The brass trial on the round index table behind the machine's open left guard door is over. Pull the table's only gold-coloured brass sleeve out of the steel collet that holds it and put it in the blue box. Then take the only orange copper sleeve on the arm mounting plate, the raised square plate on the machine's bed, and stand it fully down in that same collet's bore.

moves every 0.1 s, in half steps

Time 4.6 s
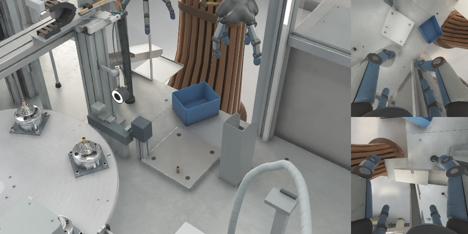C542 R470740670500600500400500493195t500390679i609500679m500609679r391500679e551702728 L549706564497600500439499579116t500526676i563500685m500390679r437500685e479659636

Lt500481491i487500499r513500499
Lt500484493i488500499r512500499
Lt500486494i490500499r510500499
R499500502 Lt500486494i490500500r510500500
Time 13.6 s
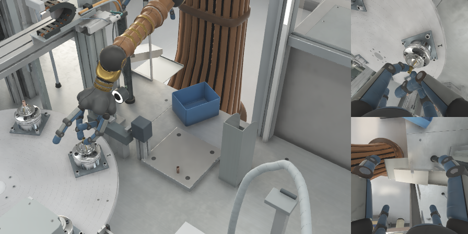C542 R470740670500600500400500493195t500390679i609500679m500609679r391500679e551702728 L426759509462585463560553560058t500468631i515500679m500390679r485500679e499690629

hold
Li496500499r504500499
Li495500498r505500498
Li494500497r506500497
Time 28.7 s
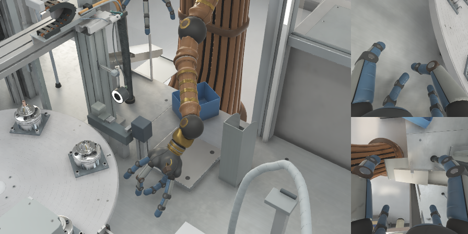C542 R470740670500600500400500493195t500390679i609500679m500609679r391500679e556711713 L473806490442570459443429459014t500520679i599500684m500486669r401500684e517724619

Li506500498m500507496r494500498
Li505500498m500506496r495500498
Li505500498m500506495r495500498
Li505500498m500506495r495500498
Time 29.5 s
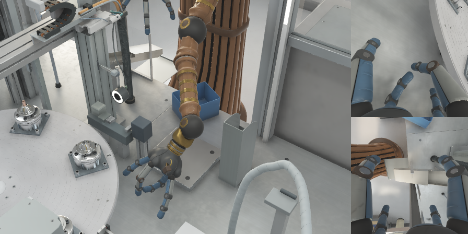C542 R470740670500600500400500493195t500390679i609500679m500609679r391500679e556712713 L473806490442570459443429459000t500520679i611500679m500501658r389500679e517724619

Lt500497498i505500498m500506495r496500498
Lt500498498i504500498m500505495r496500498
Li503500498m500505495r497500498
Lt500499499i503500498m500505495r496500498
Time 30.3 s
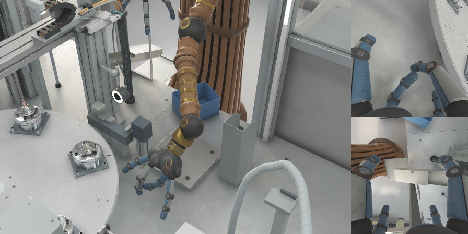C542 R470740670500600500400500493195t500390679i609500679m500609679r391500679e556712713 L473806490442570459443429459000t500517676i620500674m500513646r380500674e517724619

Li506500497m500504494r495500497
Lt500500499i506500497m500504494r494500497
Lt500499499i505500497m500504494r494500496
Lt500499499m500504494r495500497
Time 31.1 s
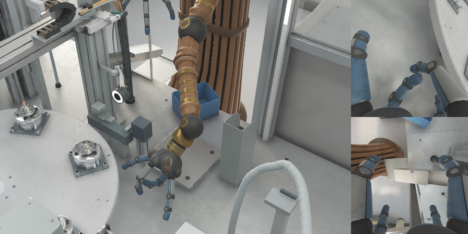C542 R470740670500600500400500493195t500390679i609500679m500609679r391500679e556712713 L473806490442570459443429459000t500515673i631500668m500522631r367500667e517724619

Lt500499499i503500498m500503494r498500498
Lt500499499i503500498m500503494r497500498
Lt500499499i502500498m500503494r496500497
Lt500499499i502500498m500502494
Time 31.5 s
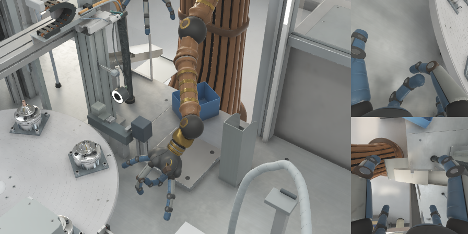C542 R470740670500600500400500493195t500390679i609500679m500609679r391500679e556712713 L473806490442570459443429459000t500513672i634500666m500526624r364500664e517724619

Lt500499499i502500498m500502495r498500498
Lt500499499i502500498m500501496r497500497
Li503500497m500500496r497500497
Lt500499498i503500497
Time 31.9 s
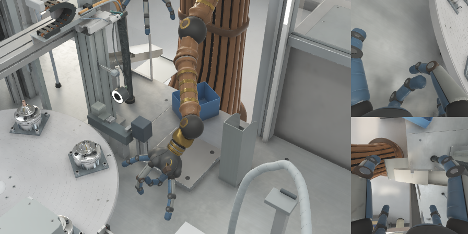C542 R470740670500600500400500493195t500390679i609500679m500609679r391500679e556712713 L473806490442570459443429459000t500512671i636500664m500527619r361500661e517724619

L499498504i504500497m500500498
L497502505t500499498i503500497m500500497
L493510506t500498498
L490516509
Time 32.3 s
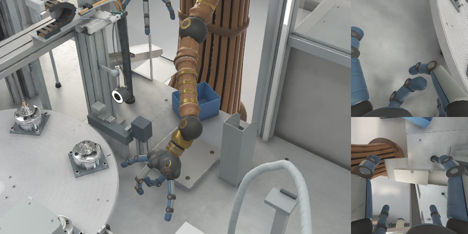C542 R470740670500600500400500493195t500390679i609500679m500609679r391500679e556712713 L471808490442570459443429459000t500511668i639500661m500527616r360500661e518725618

L487518512m500499498
L485518513m500499498
L481518516i502500499
L481516516
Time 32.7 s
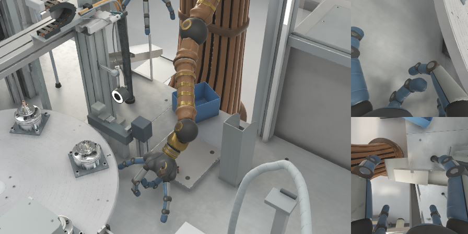C542 R470740670500600500400500493195t500390679i609500679m500609679r391500679e556712713 L468813492442570459443429459000t500510668i639500661m500526614r360500661e518726619

L480514516
L478512517
L478510519
L478506519
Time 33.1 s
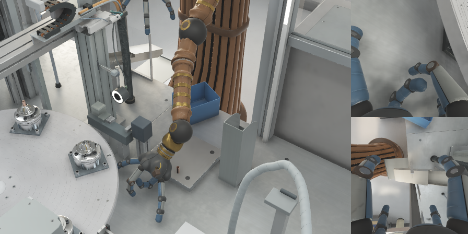C542 R470740670500600500400500493195t500390679i609500679m500609679r391500679e556712713 L463816495442570459443429459000t500510668i640500660m500526614r360500661e517727620

L480504516
L487500512
L493498510
hold
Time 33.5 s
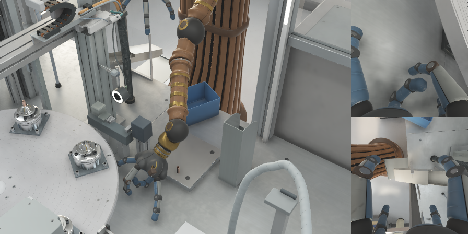C542 R470740670500600500400500493195t500390679i609500679m500609679r391500679e556712713 L460817497442570459443429459000t500510668i640500660m500526614r360500661e516727622

hold
L499498504
hold
hold
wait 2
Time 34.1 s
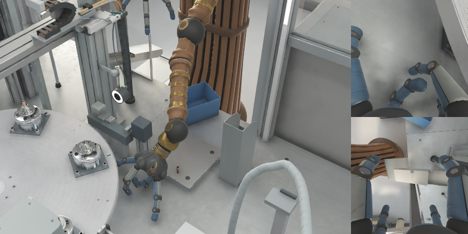C542 R470740670500600500400500493195t500390679i609500679m500609679r391500679e556712713 L460817497442570459443429459000t500510668i640500660m500526614r360500661e516727622

Le513504494
Le518512497
hold
L501494504e521508494
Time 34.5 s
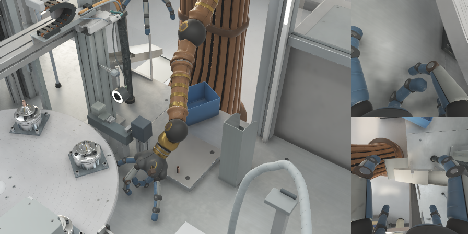C542 R470740670500600500400500493195t500390679i609500679m500609679r391500679e556712713 L460817497442570459443429459000t500510668i640500660m500526614r360500661e517730623

Le525510493
hold
Le521506492
hold
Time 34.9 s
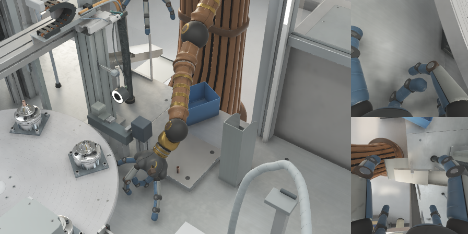C542 R470740670500600500400500493195t500390679i609500679m500609679r391500679e556712713 L460817497442570459443429459000t500510668i640500660m500526614r360500661e520732623

L500498506501500502500e519506493
L496494507e513504494
L494498510499500502500
L491496511497502503500
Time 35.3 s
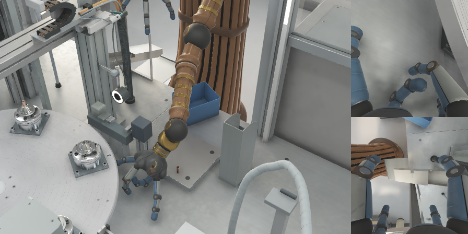C542 R470740670500600500400500493195t500390679i609500679m500609679r391500679e556712713 L459817498441570459444428459000t500510668i640500660m500526614r360500661e522735624

L489496513
L489496513499502502500
L491498511499502502500
L491498511497502503500
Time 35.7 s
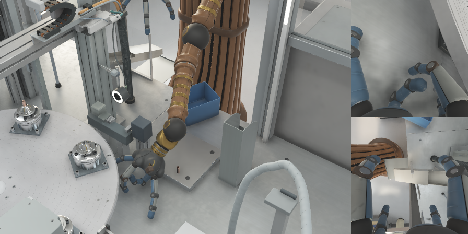C542 R470740670500600500400500493195t500390679i609500679m500609679r391500679e556712713 L457817500439568459444427461000t500510668i640500660m500526614r360500661e521736626

L489496513497502505500
L489498513499502504500
L489496511499502502500
L489496511497502503500
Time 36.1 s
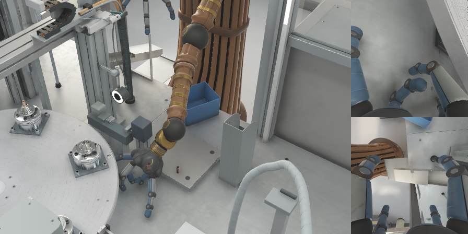C542 R470740670500600500400500493195t500390679i609500679m500609679r391500679e556712713 L454817501437566459446425463000t500510668i640500660m500526614r360500661e520737628

L489496513497502503500
L491496511499502502500
L491496511499502502500
L493498510
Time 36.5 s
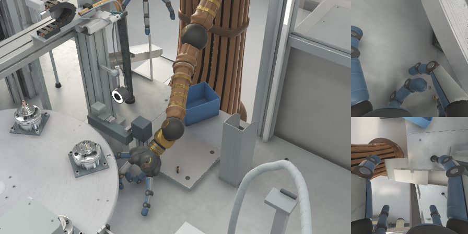C542 R470740670500600500400500493195t500390679i609500679m500609679r391500679e556712713 L452817503435564459447423464000t500510668i640500660m500526614r360500661e519738629

hold
L497496505
hold
hold
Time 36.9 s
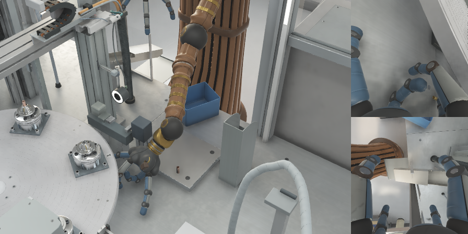C542 R470740670500600500400500493195t500390679i609500679m500609679r391500679e556712713 L451817504435564459447423465000t500510668i640500660m500526614r360500661e519739630

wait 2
L499498504
L500500506
L498502507
L497504505
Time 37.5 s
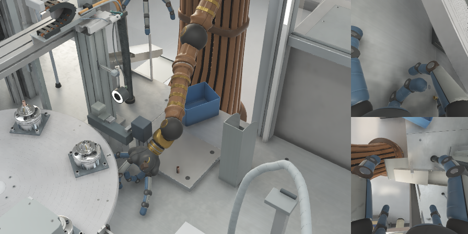C542 R470740670500600500400500493195t500390679i609500679m500609679r391500679e556712713 L451818504435564459447423465000t500510668i640500660m500526614r360500661e519739630

L499502504
L499500504
L501500502r499500499
L504498499
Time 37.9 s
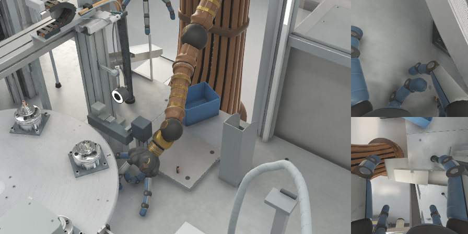C542 R470740670500600500400500493195t500390679i609500679m500609679r391500679e556712713 L451819504435564459447423464000t500510668i640500660m500526614r360501661e519738629

L505496496r498499499
L505496496r498498499
L507496494r498497499
L507496494r501497501
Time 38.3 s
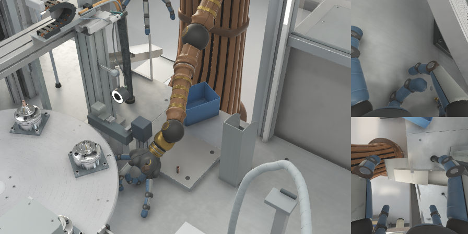C542 R470740670500600500400500493195t500390679i609500679m500609679r391500679e556712713 L452818502435564459447423464000t500510668i640500660m500526614r357499659e520737627

L507496496
L506498498r502500501
L506498498r502502501
L506496498r502504501
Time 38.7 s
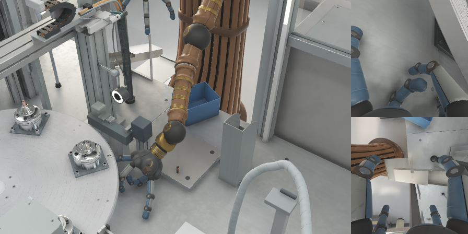C542 R470740670500600500400500493195t500390679i609500679m500609679r391500679e556712713 L453819501435564459447423465000t500510668i640500660m500526614r359500660e522736625

Lr502504501
L501496502r501502501
Lr500499500
Lr499498500
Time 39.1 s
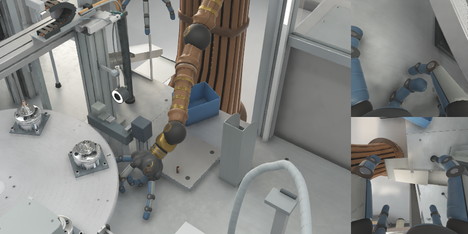C542 R470740670500600500400500493195t500390679i609500679m500609679r391500679e556712713 L454819501435564459447423465000t500510668i640500660m500526614r360502661e522736625

L501496504
Lr500498500
hold
Lr501498500
